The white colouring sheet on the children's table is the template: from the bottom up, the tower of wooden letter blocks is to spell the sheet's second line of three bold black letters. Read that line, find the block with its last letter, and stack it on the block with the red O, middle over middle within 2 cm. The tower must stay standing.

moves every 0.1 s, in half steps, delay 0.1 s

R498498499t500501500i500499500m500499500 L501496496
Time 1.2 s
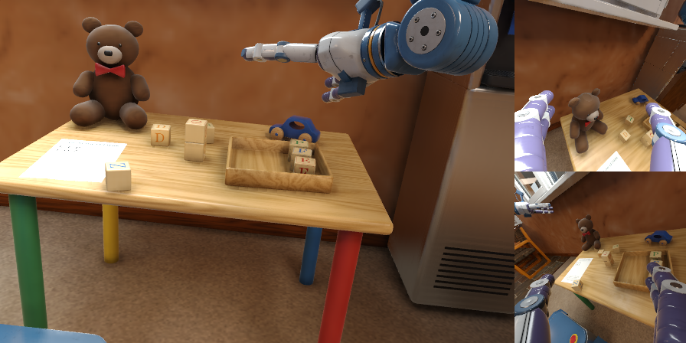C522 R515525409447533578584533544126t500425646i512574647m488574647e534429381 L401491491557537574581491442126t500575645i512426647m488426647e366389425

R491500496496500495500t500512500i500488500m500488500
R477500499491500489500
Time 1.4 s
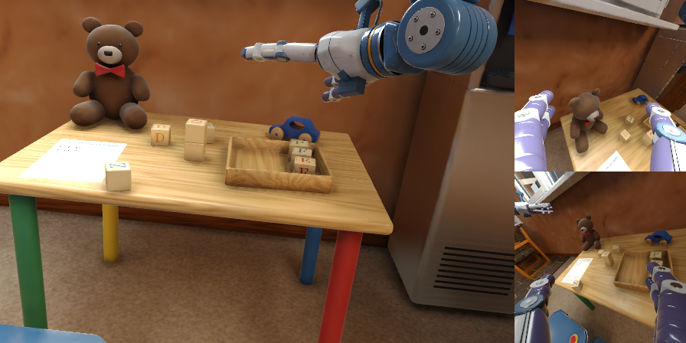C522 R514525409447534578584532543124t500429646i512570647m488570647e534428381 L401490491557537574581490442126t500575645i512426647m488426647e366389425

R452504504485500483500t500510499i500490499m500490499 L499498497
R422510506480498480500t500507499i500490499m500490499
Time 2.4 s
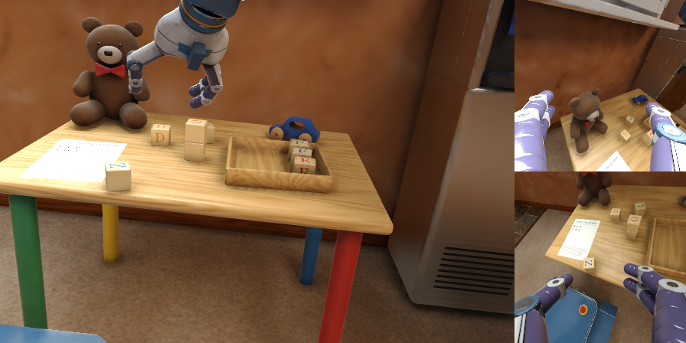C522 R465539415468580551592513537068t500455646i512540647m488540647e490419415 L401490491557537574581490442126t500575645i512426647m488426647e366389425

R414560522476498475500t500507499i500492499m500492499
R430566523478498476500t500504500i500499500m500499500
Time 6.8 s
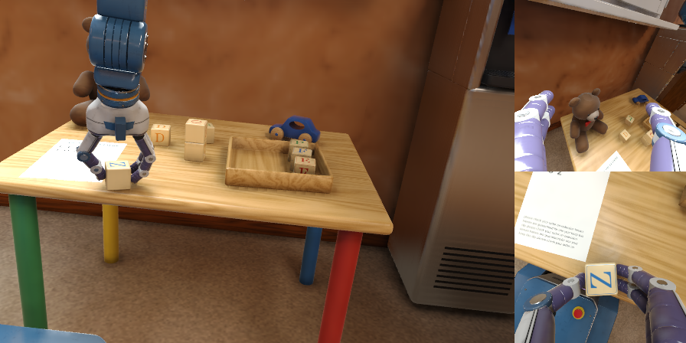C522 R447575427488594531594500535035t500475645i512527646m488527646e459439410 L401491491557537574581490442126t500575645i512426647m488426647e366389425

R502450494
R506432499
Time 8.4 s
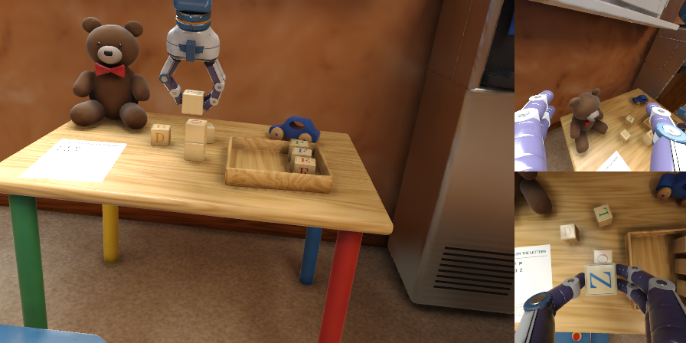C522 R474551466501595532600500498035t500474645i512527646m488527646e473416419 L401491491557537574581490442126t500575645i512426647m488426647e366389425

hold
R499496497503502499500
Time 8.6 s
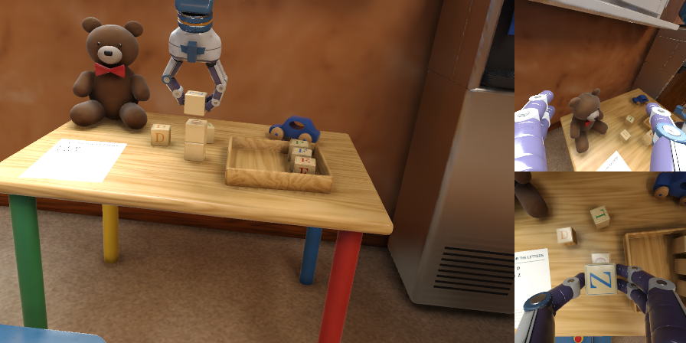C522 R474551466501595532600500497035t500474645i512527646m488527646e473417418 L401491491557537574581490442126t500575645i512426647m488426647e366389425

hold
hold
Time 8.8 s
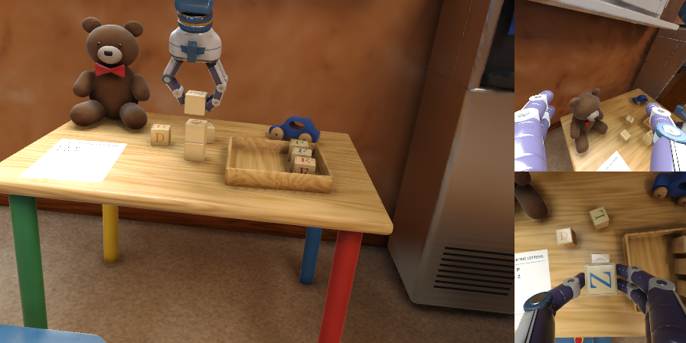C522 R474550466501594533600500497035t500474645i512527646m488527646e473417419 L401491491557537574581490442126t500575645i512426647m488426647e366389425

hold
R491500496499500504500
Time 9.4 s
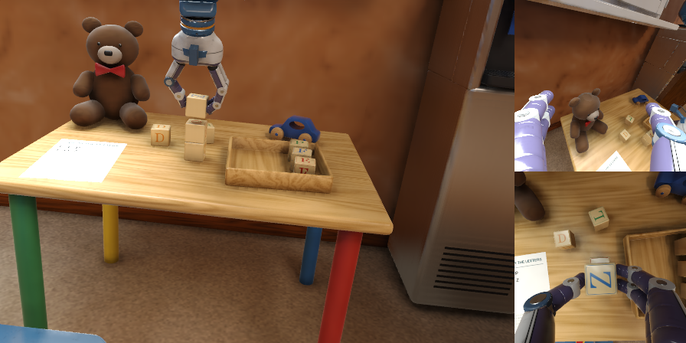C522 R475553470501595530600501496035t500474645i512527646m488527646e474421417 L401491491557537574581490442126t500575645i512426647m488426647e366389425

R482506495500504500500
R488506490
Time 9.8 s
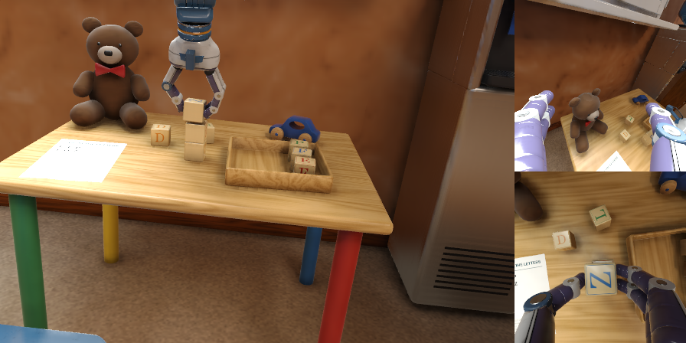C522 R474556470501595530600501495035t500474645i512527646m488527646e472424417 L401490491557537574581490442126t500575645i512426647m488426647e366389425

R494498491
R493496486
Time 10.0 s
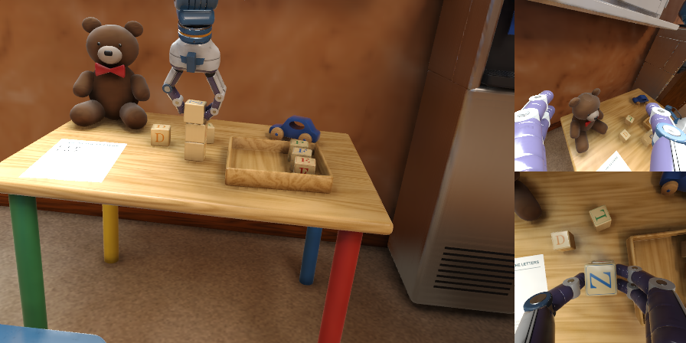C522 R474556470501595530600501495035t500474645i512527646m488527646e472425416 L401490491557537574581490442126t500575645i512426647m488426647e366389425

hold
R493496486
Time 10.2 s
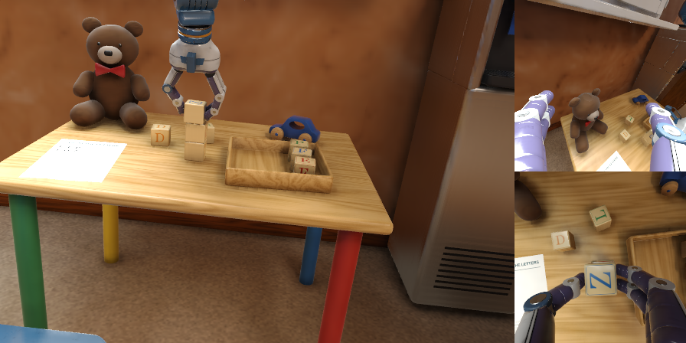C522 R474556470501595530600501495035t500474645i512527646m488527646e473425416 L400490491557536574581490442126t500575645i512426647m488426647e366389425

hold
Rt500509498i500492498m500492498
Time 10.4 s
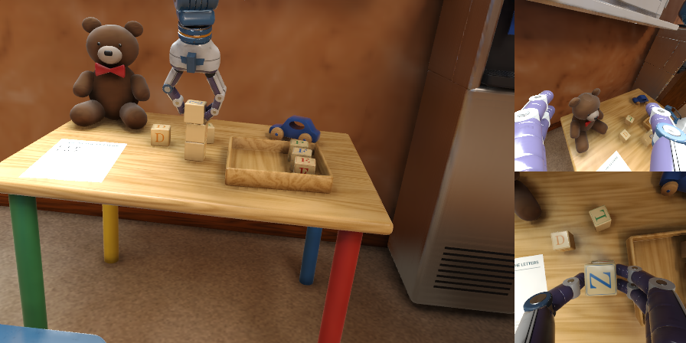C522 R474556470501595530600501495035t500474645i512527646m488527646e473425416 L401490491557536574581490442126t500575645i512426647m488426647e366389425

Rt500503499i500497499m500497499
R491494485t500499500i500501500m500501500
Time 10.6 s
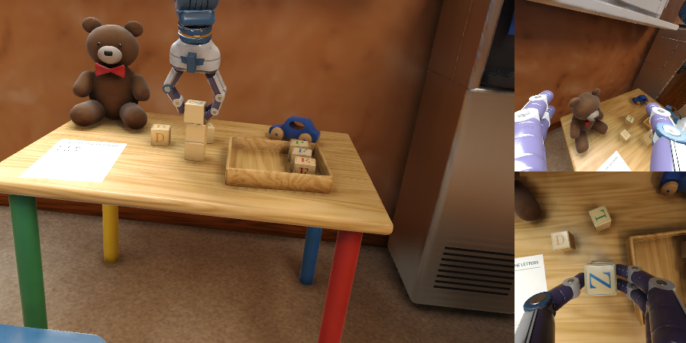C522 R474556470501595530600501495036t500474645i512526646m488526646e473425416 L400490491557536574581490442126t500575645i512426647m488426647e366389425

R491492485t500497500i500504500m500504500
Rt500496500i500505500m500505500
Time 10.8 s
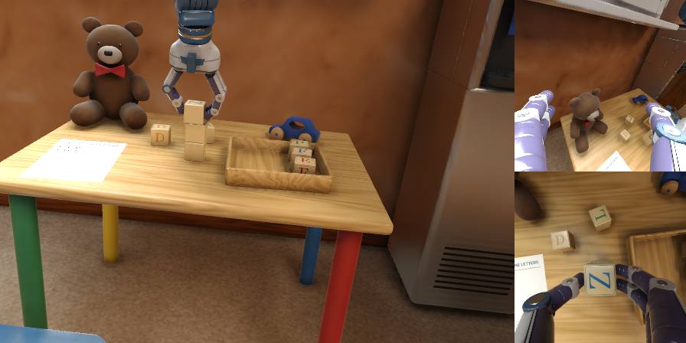C522 R474556470501595530600501495039t500472645i512528646m488528646e473425416 L401491491557537574581490442126t500575645i512426647m488426647e366389425

R491490485t500483500i500516500m500516500
R491488485t500485500i500513500m500513500
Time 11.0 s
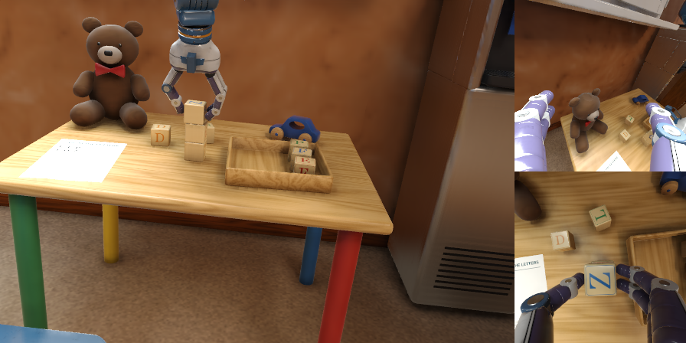C522 R474556470501595530600501495058t500462645i512537646m488537646e472425416 L401491491557537574581490442126t500575645i512426647m488426647e366389425

R495482489503500499500
R502474487
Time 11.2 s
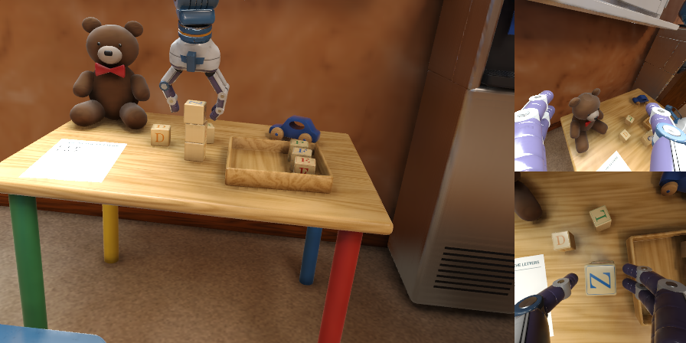C522 R474555471500595531600501495068t500457645i512542646m488542646e473424417 L400491491557537574581490442126t500575645i512426647m488426647e366389425

R506464473
R495458471
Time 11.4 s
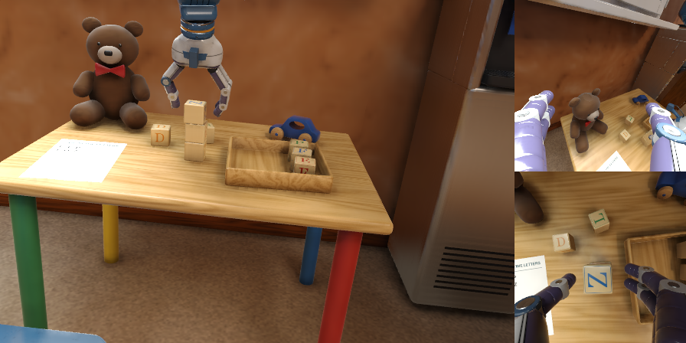C522 R476551469500595531600501495069t500456645i512542646m488542646e474420418 L401491491557537574581490442126t500575645i512426647m488426647e366389425

R483456475
R482456473
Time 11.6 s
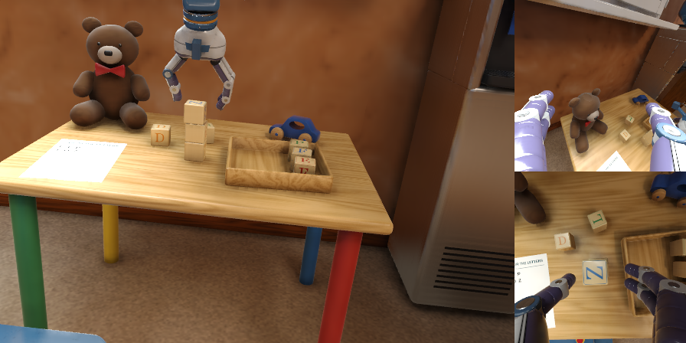C522 R475548468500595531600502495069t500456645i512542646m488542646e474415419 L401491491557536574581490442126t500575645i512426647m488426647e366389425

R485446464502502497500
R487432458
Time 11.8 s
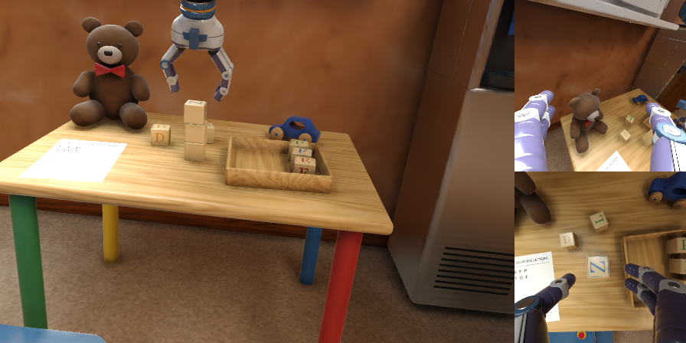C522 R473540464502595532600500494069t500456645i512542646m488542646e472408420 L401491491557537574581490442126t500575645i512426647m488426647e366389425

R494438465499500497500
R500460474
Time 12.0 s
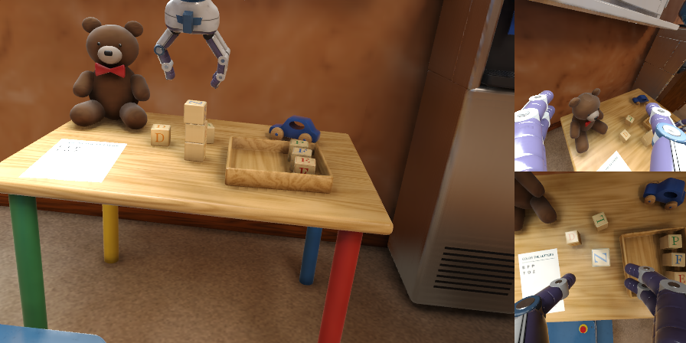C522 R473534460502595532600499495069t500456645i512542646m488542646e471400420 L400490491557536574581490442126t500575645i512426647m488426647e366389425

R501480484
hold
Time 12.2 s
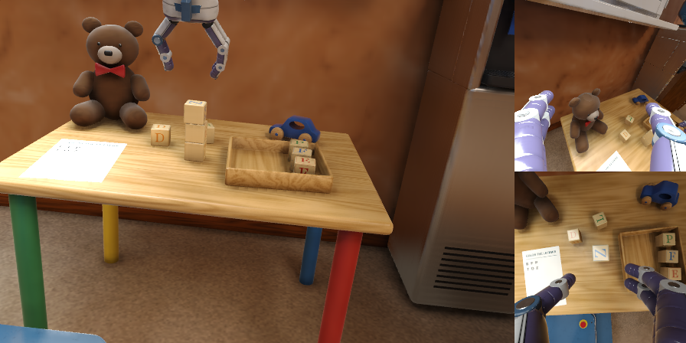C522 R473533459502595532600499495069t500456645i512542646m488542646e471397420 L400490491557536574581490442126t500575645i512426647m488426647e366389425

hold
hold
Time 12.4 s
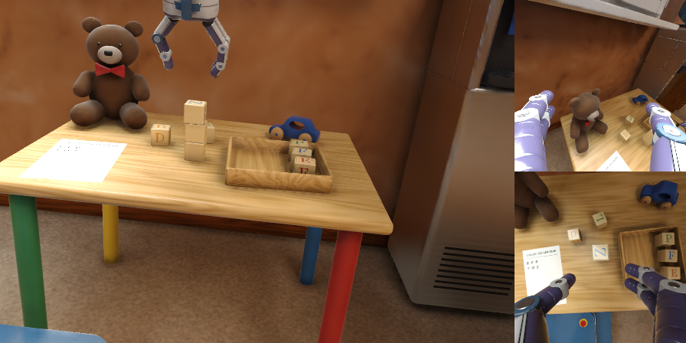C522 R473533459502595532600499495069t500456645i512542646m488542646e471397420 L401491491557537574581490442126t500575645i512426647m488426647e366389425

hold
hold
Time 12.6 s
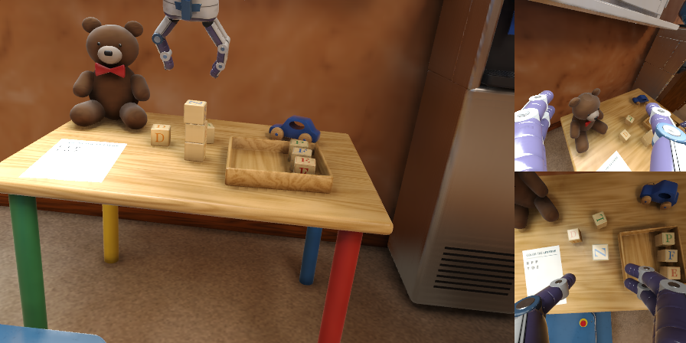C522 R473533459502595532600499495069t500456645i512542646m488542646e471397420 L400491491557537574581490442126t500575645i512426647m488426647e366389425

hold
hold
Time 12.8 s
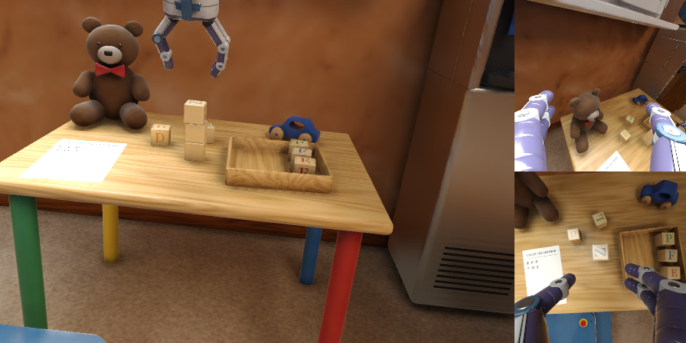C522 R473533459502595532600499495069t500456645i512542646m488542646e471397420 L401491491557537574581490442126t500575645i512426647m488426647e366389425

hold
hold
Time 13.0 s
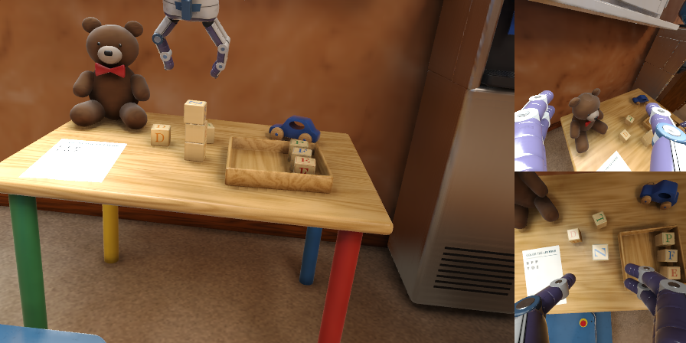C522 R473533459502595532600499495069t500456645i512542646m488542646e471397420 L401491491557537574581490442126t500575645i512426647m488426647e366389425

hold
hold
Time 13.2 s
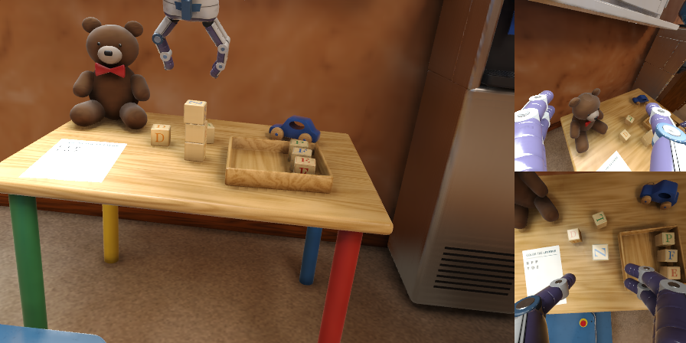C522 R473533459502595532600499495069t500456645i512542646m488542646e471397420 L401491491557537574581490442126t500575645i512426647m488426647e366389425

done
